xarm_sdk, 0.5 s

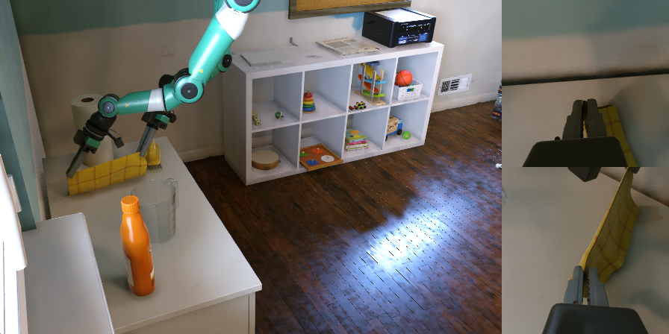R 323 132 571, 44 48 -75, 74 -68 0, 5. L 525 244 573, 57 17 -80, 30 -95 1, 4. Base. Camera 146 1588 1343, -11 -86 -50, -99 12 0
right.set_servo_cartesian([323.3, 132.4, 571.4, -179.9, -41.0, 47.4])
right.set_gripper_position(50)
left.set_servo_cartesian([525.3, 243.7, 573.1, 179.6, -36.5, 17.8])
left.set_gripper_position(47)
base.move(0.0, 0.0, 0.0)

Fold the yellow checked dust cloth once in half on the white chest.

right.set_servo_cartesian([282.1, 209.9, 507.4, -179.9, -28.6, 47.8])
right.set_gripper_position(0)
left.set_servo_cartesian([486.8, 320.2, 509.5, 179.9, -32.5, 18.0])
left.set_gripper_position(44)
base.move(-0.1, -0.1, 0.0)
